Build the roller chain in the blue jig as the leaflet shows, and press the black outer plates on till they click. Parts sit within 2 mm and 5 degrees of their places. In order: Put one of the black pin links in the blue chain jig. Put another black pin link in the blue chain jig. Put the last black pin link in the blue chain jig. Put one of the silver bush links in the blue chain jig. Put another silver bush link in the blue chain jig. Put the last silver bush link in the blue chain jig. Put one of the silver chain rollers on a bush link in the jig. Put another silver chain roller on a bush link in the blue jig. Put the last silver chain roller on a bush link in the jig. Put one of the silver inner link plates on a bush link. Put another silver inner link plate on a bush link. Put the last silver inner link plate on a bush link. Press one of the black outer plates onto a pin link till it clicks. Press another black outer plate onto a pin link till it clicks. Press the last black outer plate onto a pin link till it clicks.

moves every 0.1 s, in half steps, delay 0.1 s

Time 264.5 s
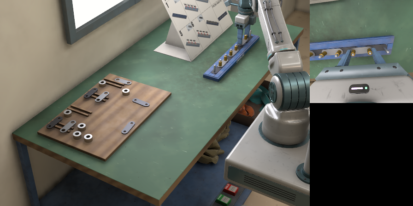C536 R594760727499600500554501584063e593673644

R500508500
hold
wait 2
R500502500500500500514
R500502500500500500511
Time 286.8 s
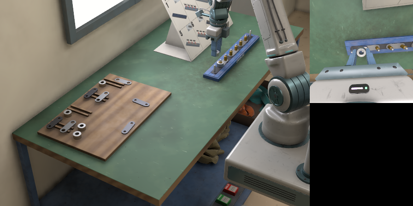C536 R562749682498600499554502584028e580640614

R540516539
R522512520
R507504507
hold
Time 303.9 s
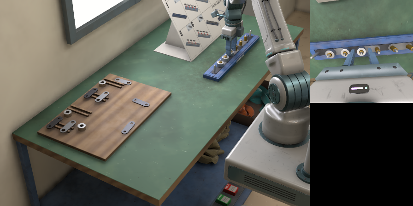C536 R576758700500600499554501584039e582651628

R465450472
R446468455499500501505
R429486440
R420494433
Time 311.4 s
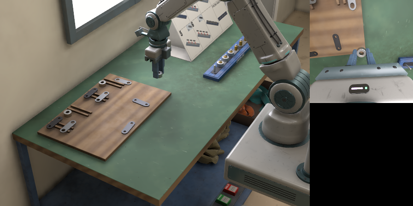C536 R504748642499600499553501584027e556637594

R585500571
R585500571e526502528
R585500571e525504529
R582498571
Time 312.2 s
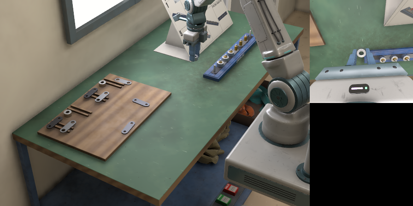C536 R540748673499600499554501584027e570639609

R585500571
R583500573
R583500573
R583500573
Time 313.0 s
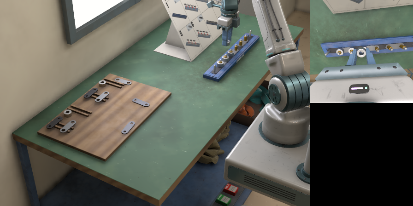C536 R576749704499600500554501584027e584650628

R540516536
R522510520
R508504506
hold
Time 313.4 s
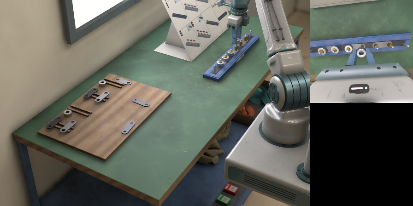C536 R583752711499600500554501584027e587655632

R500498500
hold
hold
R500504500
R499508501
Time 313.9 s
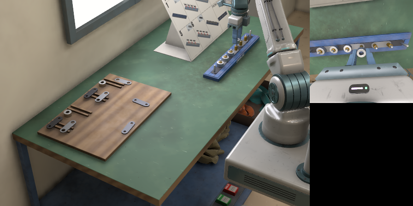C536 R583752711499600500554500584027e587655632

R499510501
R500510500
R500512500
R500510500
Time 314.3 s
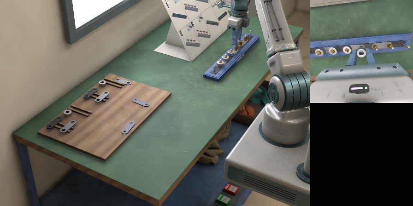C536 R583755711499600500554500584027e587656633

R500508500
R499506499
R499506499
R500506500499500499500
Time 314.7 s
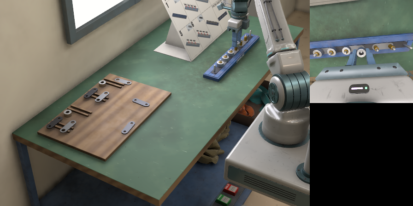C536 R583756711499600500554500584027e587656633

R500508500
R500510500
R500510500
R500510500
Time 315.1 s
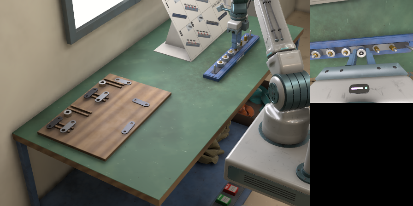C536 R583758711500600500554501584027e586657634

R500512500
R499512499
R499510499
R500506500
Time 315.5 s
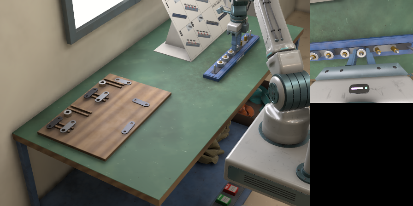C536 R583761711500600500554501584027e586658635

R500504500
hold
hold
R500502500500500500514
R500502500500500500512
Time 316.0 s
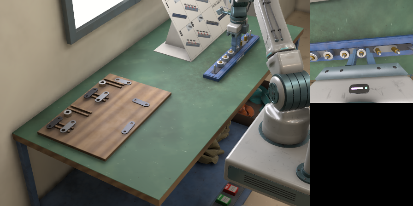C536 R583761711500600500554501584027e586659635

hold
hold
R500492500
R500484500
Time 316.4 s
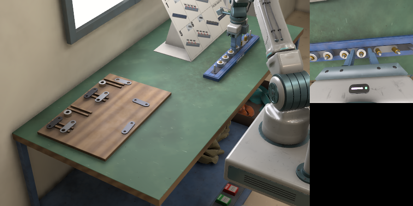C536 R583762711500600500554501584039e586659635

R496466498
R489446494501504501500
R471440487501510501500
R450456476503516503500
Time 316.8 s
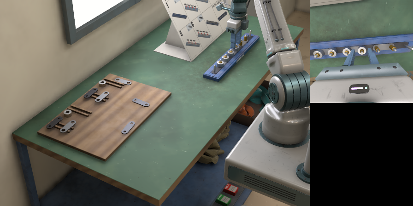C536 R581753711499600500556500583039e585654631

R424478467503520503505
R410490461503520503500
R401496457503520503497
R399500455504520504500
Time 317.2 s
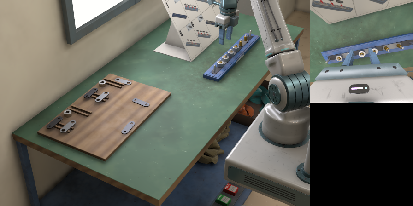C536 R565749703497600502567500575044e577648624

R399500455504522504500
R401500457503522503500
R401500457503520503500
R399500455503520503500
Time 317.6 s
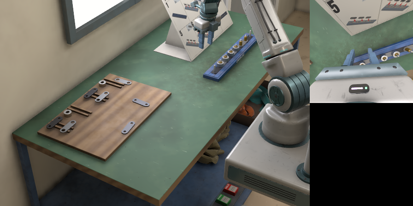C536 R546749695496600505576500564041e569646618

R399498455504520504500
R399498455504520504500
R399500455503520503500
R398500456504520502500
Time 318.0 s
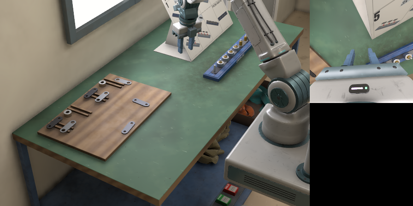C536 R522748684494599509586501551041e556646609

R398500456506520503500e442514459
R399500455506520503500
R399498455504520502500
R401500457504520502500
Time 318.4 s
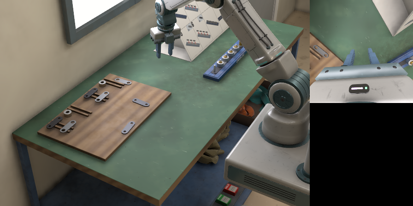C536 R503749675495599512592500539041e547649602

R399500455506520503500
R399500455506520503500
R398500454504520502500
R398506456504520502500
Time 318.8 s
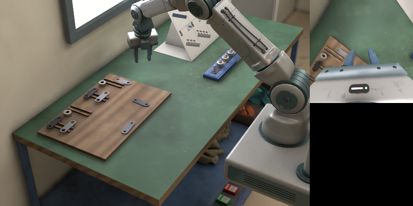C536 R479749664496599516597500522041e533657593

R398514456504520502500
R399524455506520503500
R405532458506520503500
R416534461504520502500
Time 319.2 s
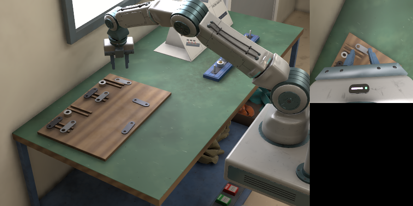C536 R458752655498598520600501507041e522672588

R437528472504516502500
R461518482504510502500
R482508492503506500500
R494502497
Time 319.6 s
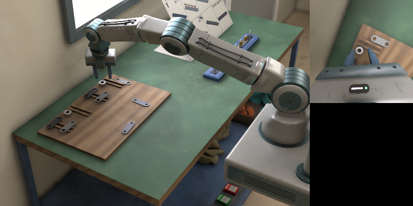C536 R447757650500597522600501497041e517681587

hold
hold
hold
R499506501499500501500
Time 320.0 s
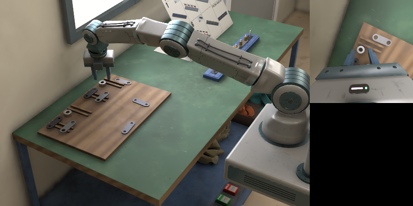C536 R446758649501597523600500496041e517683587

R497512503
R497518503
R497520503
R499518501
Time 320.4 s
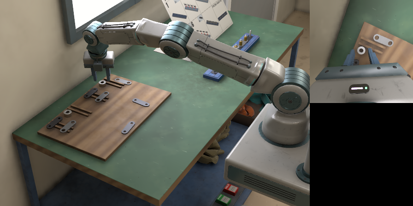C536 R445760650500598522600501495041e516685588

R500514500
R500508500
R500504500
hold
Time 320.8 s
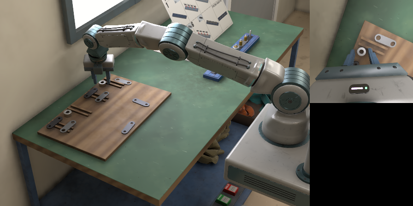C536 R445763650500598522600501495041e516686588

R501500499500500500476
hold
R500500500
hold
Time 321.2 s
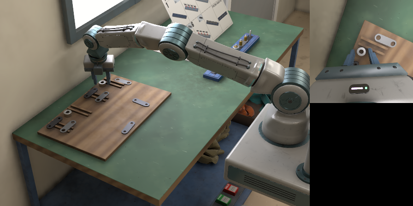C536 R445763650500598522600501495041e516686588

hold
hold
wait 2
R500492500
R501482501
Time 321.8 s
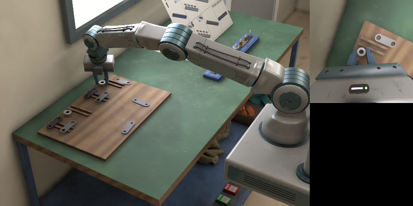C536 R445763650500598522600501495028e516686588

R507462504500498500500
R520448509500494500500
R541438519500488500500
R563440531500484500500
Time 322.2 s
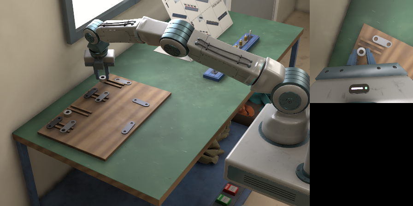C536 R448755651499598522600501499028e519677588

R584456542500482500500
R596474546500482500500
R599488549499482499500
R601496551500482497500
